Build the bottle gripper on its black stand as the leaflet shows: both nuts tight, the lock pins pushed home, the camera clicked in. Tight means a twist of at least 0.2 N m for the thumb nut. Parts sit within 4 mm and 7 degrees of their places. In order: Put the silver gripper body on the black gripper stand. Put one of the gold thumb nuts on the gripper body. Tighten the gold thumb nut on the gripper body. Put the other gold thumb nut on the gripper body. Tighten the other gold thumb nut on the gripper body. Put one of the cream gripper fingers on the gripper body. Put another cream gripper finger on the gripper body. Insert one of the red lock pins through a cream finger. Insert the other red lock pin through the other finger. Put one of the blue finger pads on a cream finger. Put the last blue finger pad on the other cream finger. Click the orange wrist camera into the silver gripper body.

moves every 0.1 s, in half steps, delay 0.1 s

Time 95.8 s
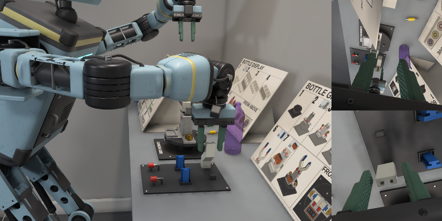C516 R533586454499600504401500487046e470530408 L521517557504593463599500510034e477508627

R500500500500500500460
R500500500500500500460
R500500500500500500460
R500500500500500500468
hold
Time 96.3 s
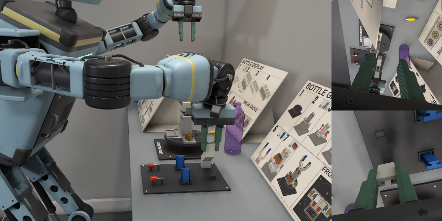C516 R533586454499600504401500487026e470530408 L521517557504593463599500510034e477508627

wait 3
R500480500
R500458500e500474500
R499438504498500499500
R497428509
